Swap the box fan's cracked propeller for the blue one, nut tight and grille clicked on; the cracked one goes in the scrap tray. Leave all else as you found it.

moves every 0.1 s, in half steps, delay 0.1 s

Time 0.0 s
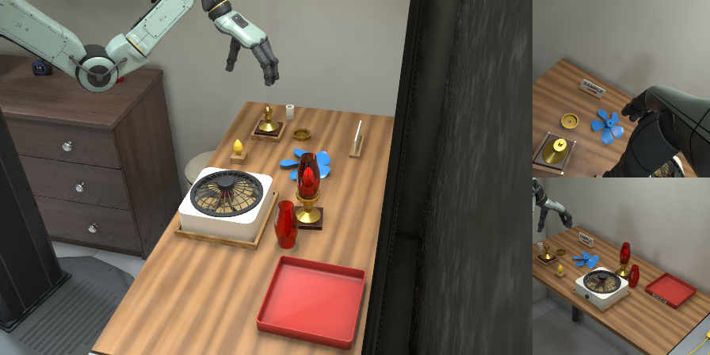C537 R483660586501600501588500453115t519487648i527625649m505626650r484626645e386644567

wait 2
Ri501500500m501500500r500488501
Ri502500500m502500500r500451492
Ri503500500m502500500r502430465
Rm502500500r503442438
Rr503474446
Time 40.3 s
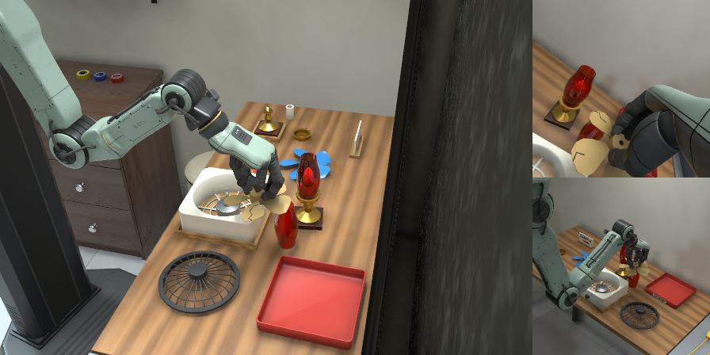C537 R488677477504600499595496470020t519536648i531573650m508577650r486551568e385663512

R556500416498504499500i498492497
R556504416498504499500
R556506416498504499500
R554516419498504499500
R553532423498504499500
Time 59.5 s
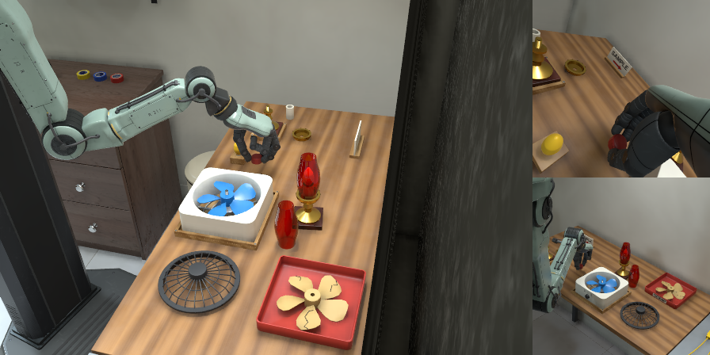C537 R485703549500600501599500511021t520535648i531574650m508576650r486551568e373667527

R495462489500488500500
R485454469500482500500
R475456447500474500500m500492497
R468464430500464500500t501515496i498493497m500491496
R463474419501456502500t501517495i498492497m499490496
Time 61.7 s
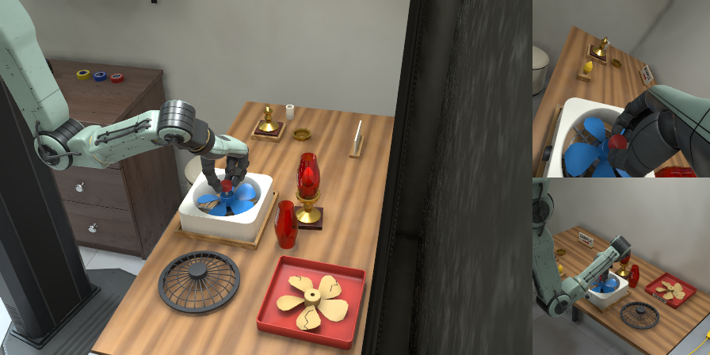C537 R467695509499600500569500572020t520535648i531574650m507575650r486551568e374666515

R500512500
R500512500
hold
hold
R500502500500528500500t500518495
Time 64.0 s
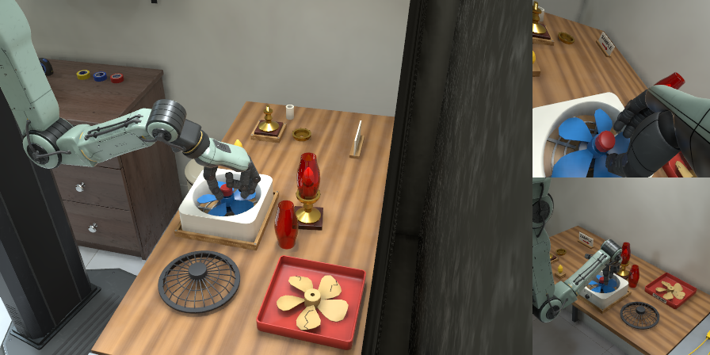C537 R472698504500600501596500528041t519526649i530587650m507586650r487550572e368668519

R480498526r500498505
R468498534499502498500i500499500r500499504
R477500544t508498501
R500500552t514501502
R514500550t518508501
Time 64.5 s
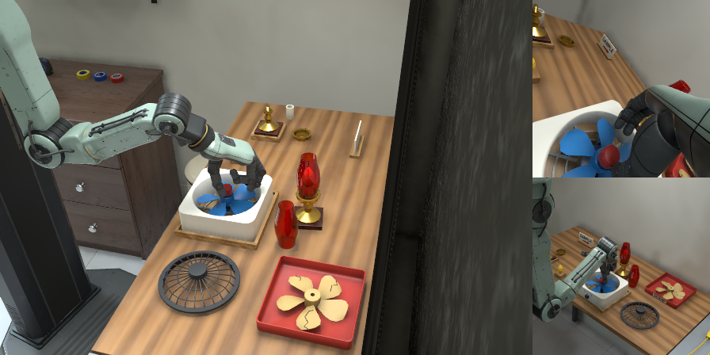C537 R472698511500600500596500528053t507516648i530589650m508589650r487548579e366668520

R488500524t514517500
R450502485t504511499
R463500440t497502500
R506498415t494498500
R551502451
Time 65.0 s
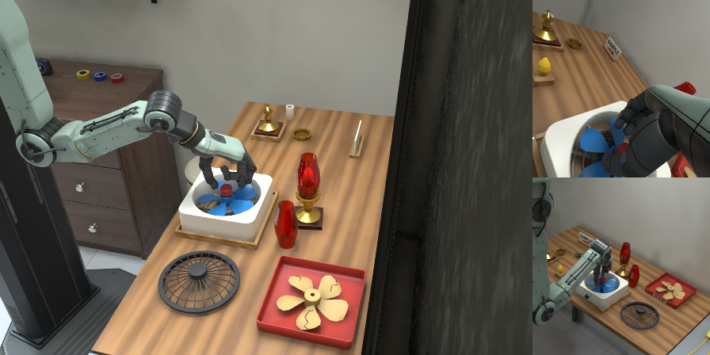C537 R467698511501600501596499528043t525526649i530589650m508589650r487548580e361668522

R569504502
R529500523
R478496525
R465498532
R479498545t507499501
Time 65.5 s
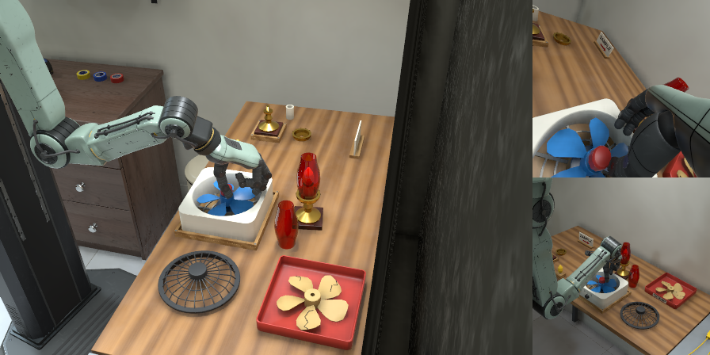C537 R475698507500600500596500528045t513525648i530589650m508589650r487548580e369667519

R504500553t512503501
R518500549t514510500
R487498522t510516499
R448498485t502510499
R463498442t497501500
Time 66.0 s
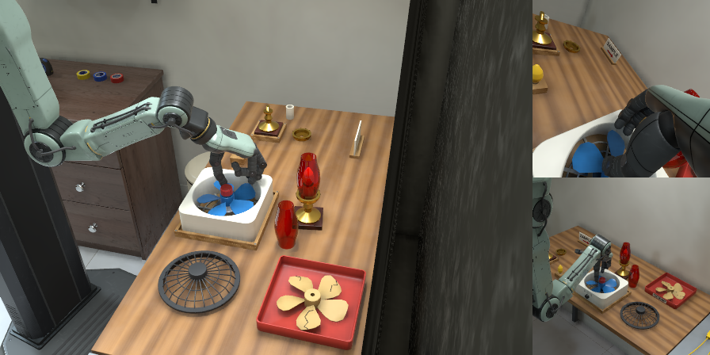C537 R472698517500600500596500528045t524524649i530589650m508589650r487548580e364668522

R509500419t495498500
R553502452
R568504500
R527500522
R478496525
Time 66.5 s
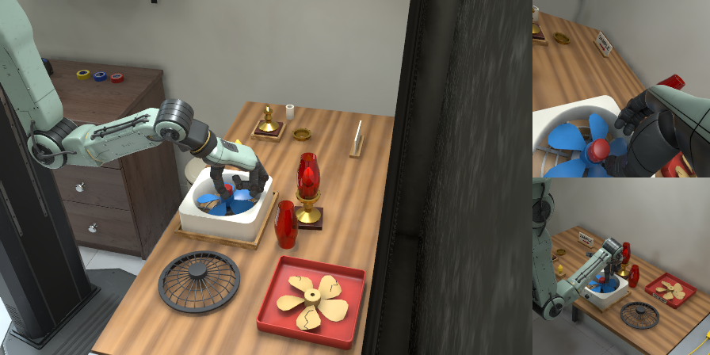C537 R476698505500600501596500528045t520524648i530589650m508589650r487548580e370667518

R465496532t502499501
R477500546t507497501
R502500553t513500501
R518500549t516508501
R487500522t512516500
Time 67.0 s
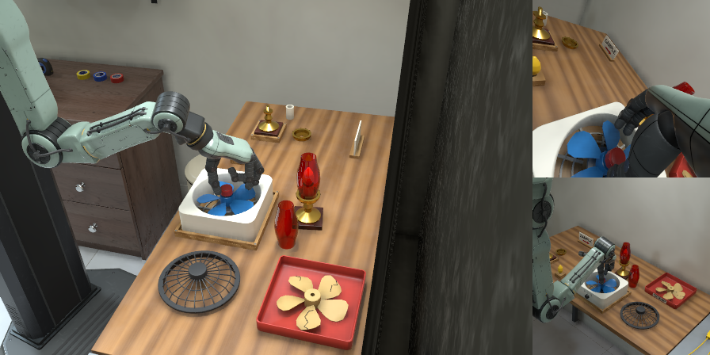C537 R472698513500600501596500528059t514511649i530589650m508589650r487548580e366668521

R451500487t504511499
R465500441t497502500
R508500417t495499500
R551502453t495498500
R569502502
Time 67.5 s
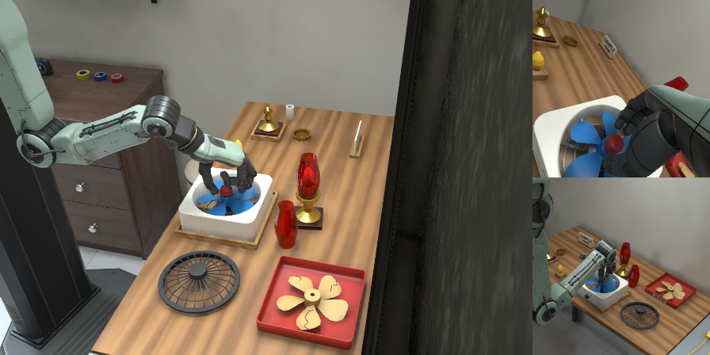C537 R468698506501600501596499528044t522525649i530589650m508589650r487548580e364668520

R529500521
R478498525
R465498532
R479500543t507497501
R502500553t513500501
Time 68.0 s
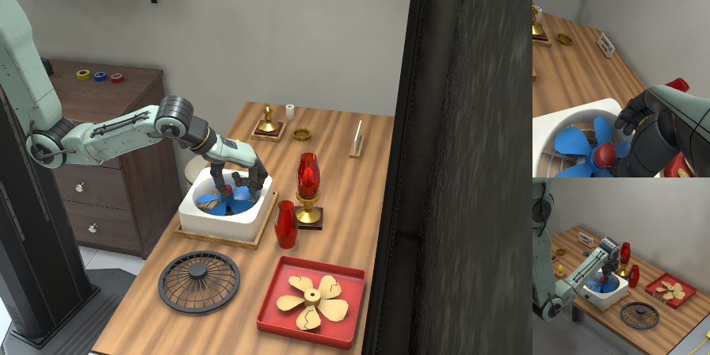C537 R473698508500600500596500528046t509523648i530589650m508589650r487549580e367668520

R516500550t516507501
R487500527t514517500
R449500489t505514499
R465500441t498503500
R508498417t495499500
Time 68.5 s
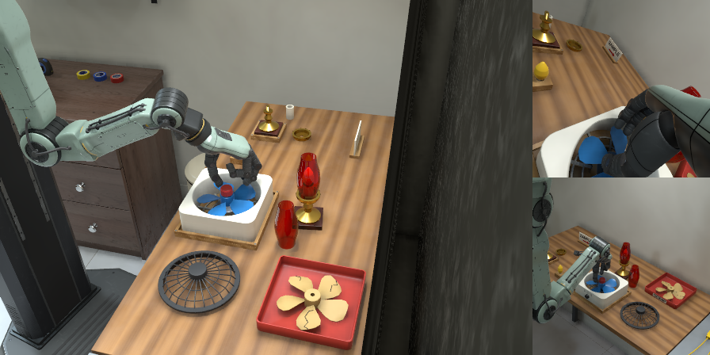C537 R468698515500600500596500528044t525525649i530589650m508589650r487549580e361668522

R551500453t495497500
R567502502t497498500
R527500522
R478496525
R465496532
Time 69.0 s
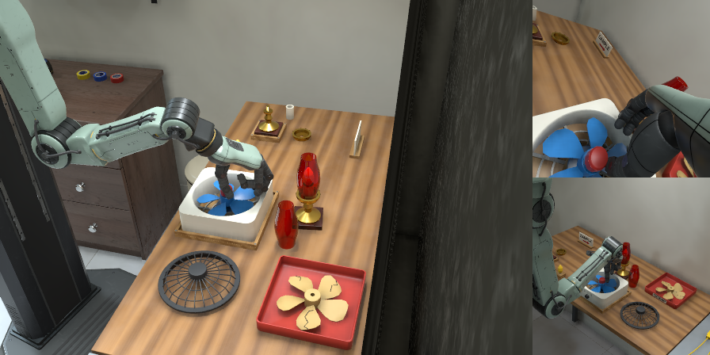C537 R477698507500600501596500528046t517523649i530589650m508589650r487549580e370667519

R481498545t508499501
R506500552t512503501
R520500548t514510500
R489500522t509517499
R449500487t502510499
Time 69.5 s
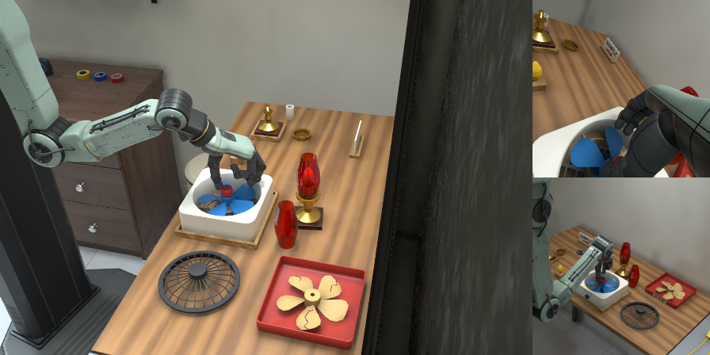C537 R474698516500600500596500528052t522518649i530589650m508589650r487549580e366668521

R462498444t497501500
R507498419t496498500
R553502450t496497500
R568502500
R529500521
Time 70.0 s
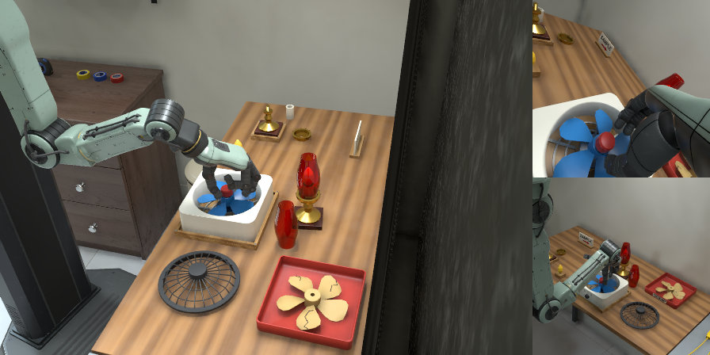C537 R472698505501600501596499528045t520525649i530589650m508589650r487548580e367668519

R478498527
R463498533
R477500544t508498501
R502502553t514500501
R516502550t518508501
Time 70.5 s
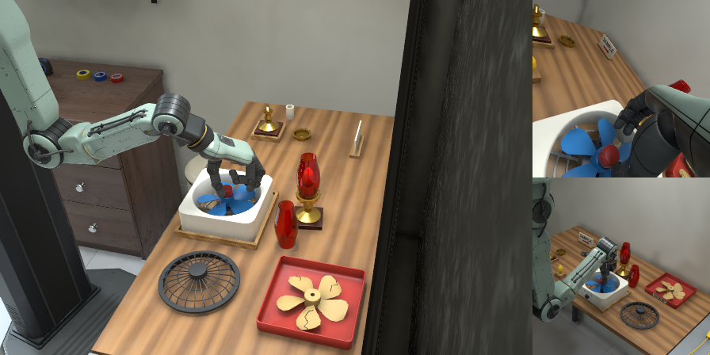C537 R472698511500600500596500528053t508517648i530589650m508589650r487548580e366668521

R487504522t513516500
R448504485t504510500
R463500442t497502500
R502496416t494499500
R515498442t495498500
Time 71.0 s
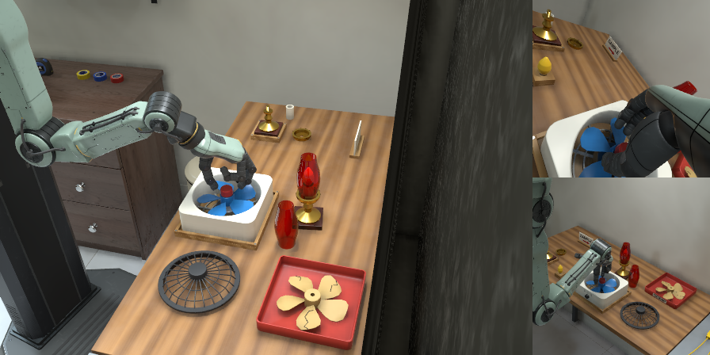C537 R467698511501600501596499528044t525526649i530589650m508589650r487548580e361668522

R509502481
hold
hold
hold
hold
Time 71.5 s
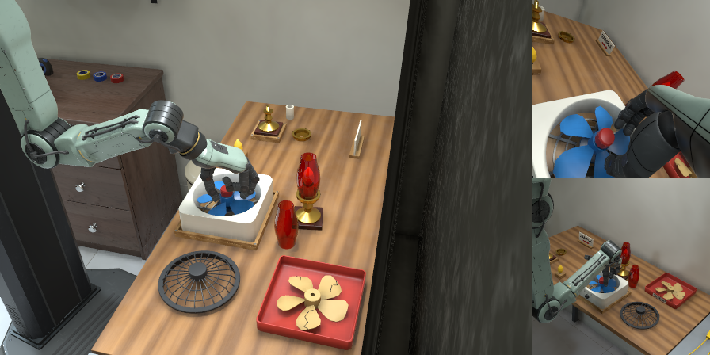C537 R469698504500600501596500528045t520524649i530589650m508589650r487549580e365668520

R540502510
R565500519
R529500521
R479500522
R467498532
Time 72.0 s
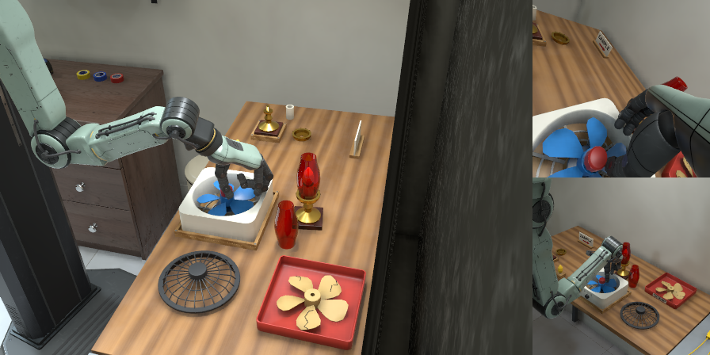C537 R477698506500600500596500528046t517523649i530589650m508589650r487548580e371667519

R477500544t507498501
R502502551t512502501
R518502549t516509500
R487502522t512516499
R451502487t504512499
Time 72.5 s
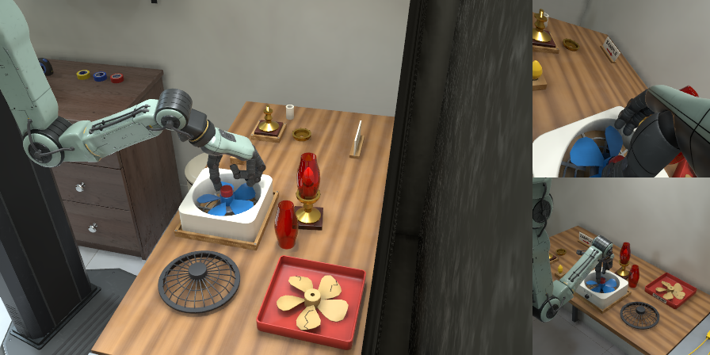C537 R473698516500600500596500528053t521516649i530589650m508589650r487548580e366668521

R463500442t497502500
R506498415t495498500
R550500449
R568502500t498498500
R529500523
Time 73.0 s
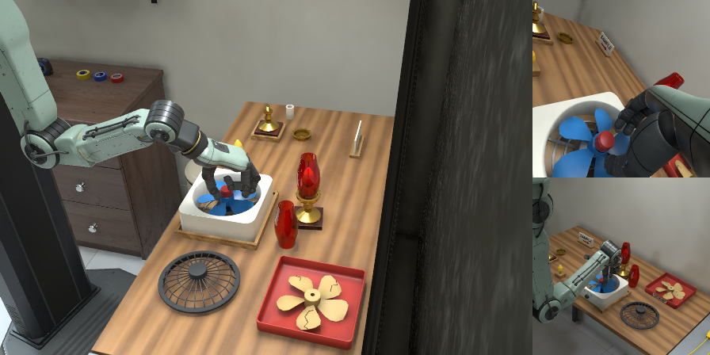C537 R472698504501600501596499528045t520524648i530589650m508589650r487548580e367668519

R480496526
R465498532
R479498543t507498501
R502500553t513500501
R516502550t516508501
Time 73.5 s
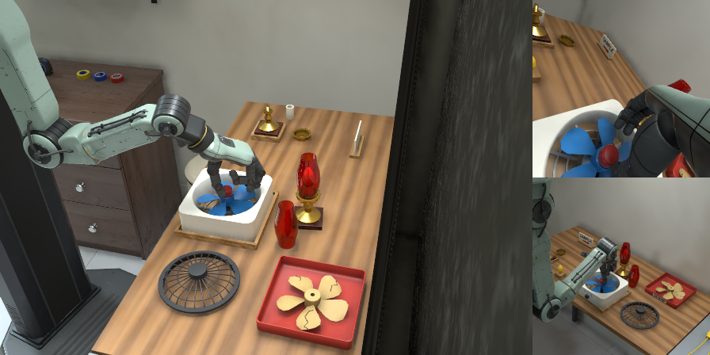C537 R472698510500600500596500528053t508517648i530589650m508589650r487548580e366668521

R488502524t514516500
R451502489t507515499
R465500441t498503500
R508498417t494499500
R551502451t494497500
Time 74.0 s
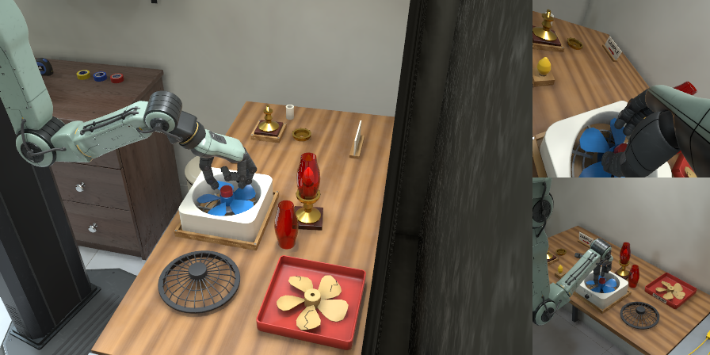C537 R467698511501600500596499528043t526527648i530589650m508589650r487548580e361668522

R568504500
R529500521
R480496526
R465498532
R477500544t507496501
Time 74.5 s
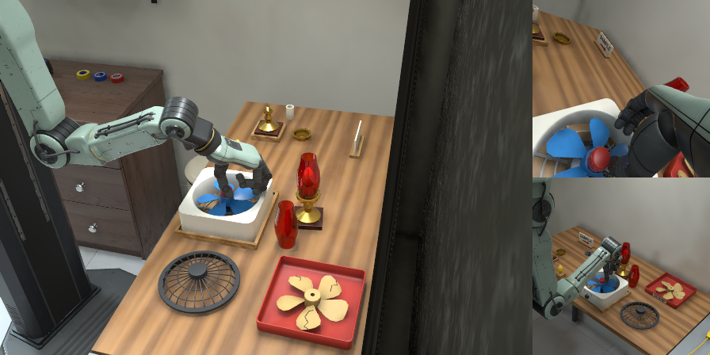C537 R475698507500600500596500528042t513527647i530589650m508589650r487548580e369667519

R500504552t514495502
R508508552t518496503
R474506534t527500504
R438504509t534506504
R455506467t538505504
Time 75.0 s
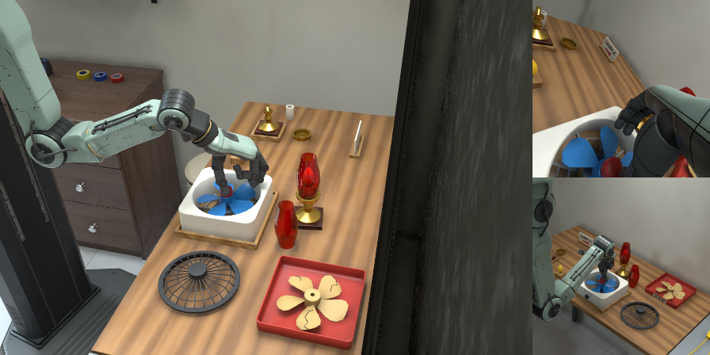C537 R473697513501600499596500529049t495521645i530589650m508589650r487549580e366668521

R504510431t523505500
R550504449t497502500
R566502492t489499500
R528498517t487503499
R481498528t494506499
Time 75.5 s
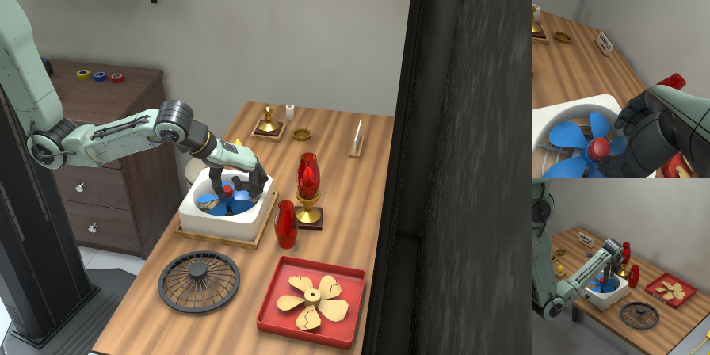C537 R476698505500600501596500528050t524519650i530589650m508589650r487548580e370667518

R468498536t498504499
R479500545
R502502551t512498501
R510504551t516499502
R476504534t522504503
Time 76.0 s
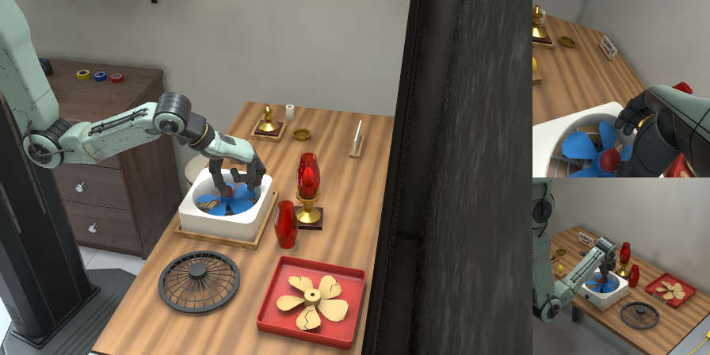C537 R474698512501600500596499528047t499522646i530589650m508589650r487548580e367668521

R442504508t530509504
R459506466t534510503
R508504425t518507500
R552502446t499500500
R567502496t492497501
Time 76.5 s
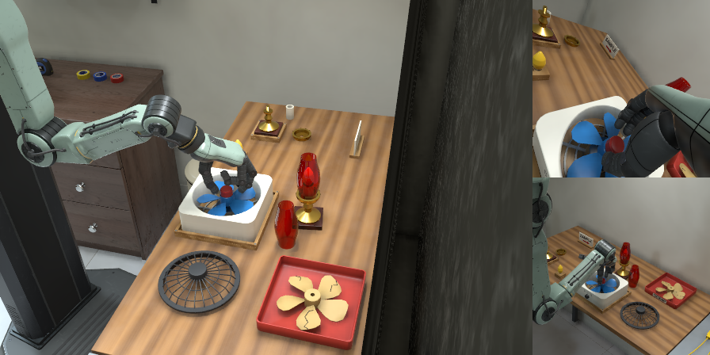C537 R469698507501600500596499528042t528527648i530589650m508589650r487548580e364668521

R527500522t491499500
R477498529t495501500
R466498536
R479498545t506498501
R500502552t513496501
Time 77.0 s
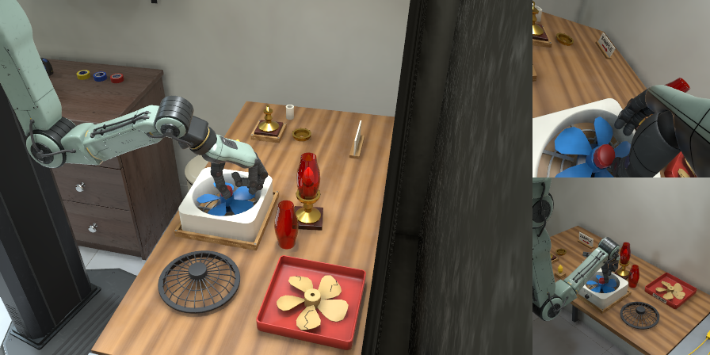C537 R473698509501600500596499528043t507527647i530589650m508589650r487548580e367668520

R510504551t517498502
R476506534t523503503
R439504513t531509503
R451506489t535511503
R490502463t514507500
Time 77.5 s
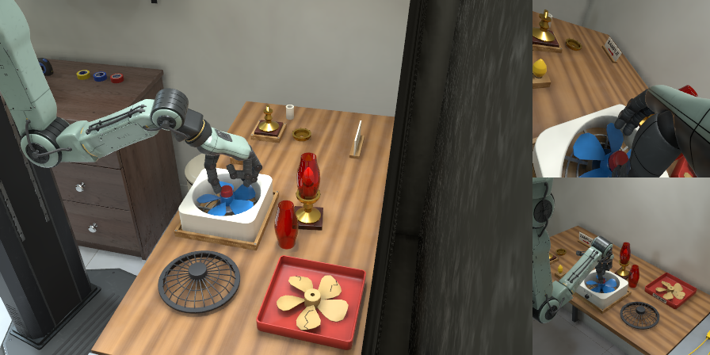C537 R468698515500600500596500529050t515520648i530589650m508589650r487548580e362668522

R505502465t498500500
Rt492498500
R499500498t492498500
hold
hold
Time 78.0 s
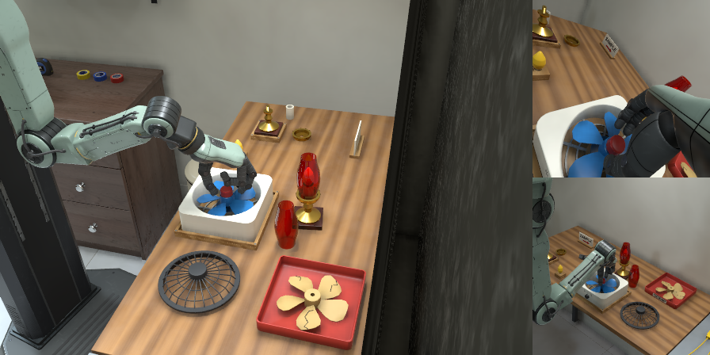C537 R467698509500600501596500528045t521524648i530589650m508589650r487548580e361668522

R500500500
R498502501501500498500t500503500i500497500m500496500
R494506500502500493500t500506500i500494500m500493500
R492506500502500491500t500509500i500491500m500490500
Rt500510500i500490500m500489500
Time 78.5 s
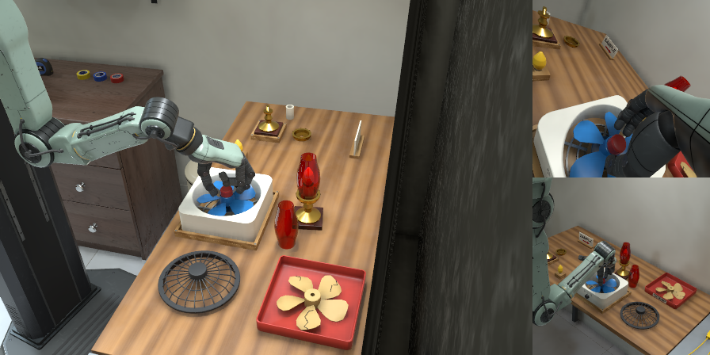C537 R467699509503600502596497527039t520527648i530586650m508585650r487548580e359668522

Rt500510500i500489500m500489500
Rt500506500i500496500m500498499
Rt501508497i499497498m499494496r500500499
Rt502525491i498490496m499487493r500500496
Rt504534486i498484494m499481492
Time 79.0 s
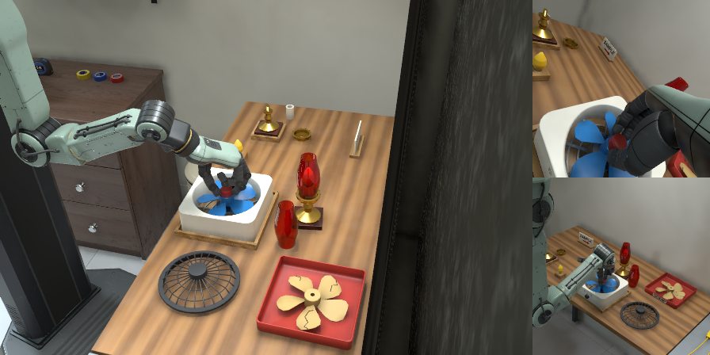C537 R466699509505600502596495528023t520535649i531577650m508578650r487549579e358668523

Rt502526490i498488496m499485494r500500496
R500498500500514500500t502527490i498486496m499483494r500500497
R500498500500538500500r500500497
R500498500499552498500r500501497
R500500500499556498500t505527490m499482493r500501497
